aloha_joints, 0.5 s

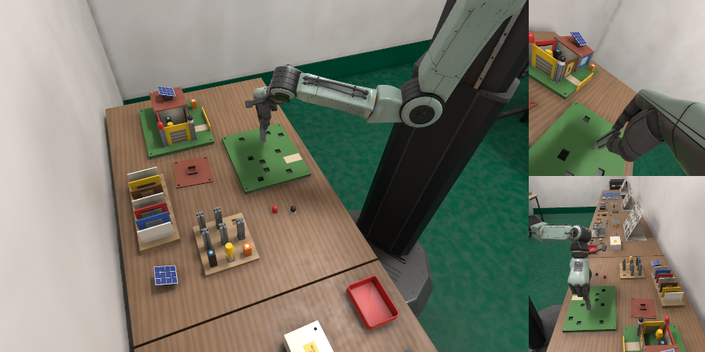R joints 61 2 97 -34 -82 63, 214 -460 928, -1 -1 -100, -56 -83 2, 4, tips 19 40 148, 21 70 150, 8 54 76, -14 52 67. Torso joints 828. Base. Camera 914 95 1675, -52 -41 -75, -63 78 1
[1.066, 0.032, 1.702, -0.590, -1.425, 1.097, 0.03, 0.019, 0.040, 0.148, 0.021, 0.070, 0.150, 0.008, 0.054, 0.076, -0.014, 0.052, 0.067, 0.828, 0.000, 0.000, 0.000]

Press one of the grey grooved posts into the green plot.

[1.232, 0.030, 1.655, -0.565, -1.288, 0.990, 0.00, 0.021, 0.054, 0.144, 0.023, 0.055, 0.145, 0.008, 0.054, 0.076, -0.014, 0.051, 0.068, 0.828, 0.000, 0.000, 0.000]
